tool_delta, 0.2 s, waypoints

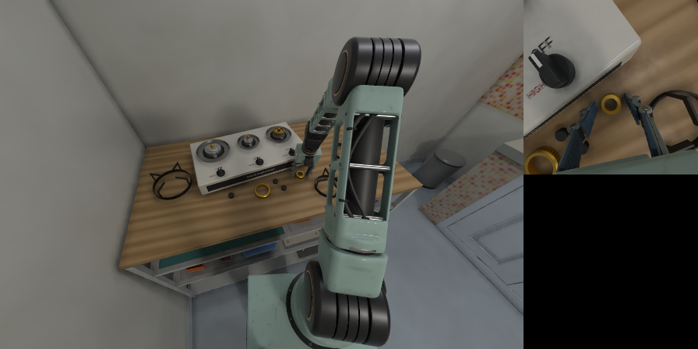R 190 638 570, 0 98 17, 100 0 0, 62. Camera 1513, 0 75 66, 100 0 0

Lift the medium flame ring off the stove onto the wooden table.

R502500487500500500500
